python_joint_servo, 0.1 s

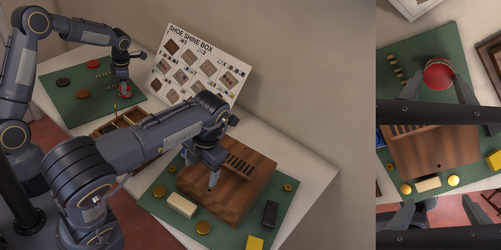R joints 10 -6 2 104 -20 81 1, 333 -333 1124, 0 0 -100, -10 -100 0, 80. L joints 0 39 0 81 -23 62 -28, 545 244 959, 0 0 -100, -62 -79 0, 53. Torso joints 530. Base. Camera -108 -627 1825, 55 44 -71, 66 -75 5
right.servo_j([0.166, -0.110, 0.042, 1.809, -0.345, 1.407, 0.025])
right.gripper.move(0.080)
left.servo_j([0.006, 0.675, -0.006, 1.410, -0.395, 1.085, -0.482])
left.gripper.move(0.053)
torso.move(0.530)
base.move(0.000, 0.000, 0.000)

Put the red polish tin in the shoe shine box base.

left.servo_j([-0.053, 0.619, -0.001, 1.475, -0.395, 1.099, -0.421])
left.gripper.move(0.043)
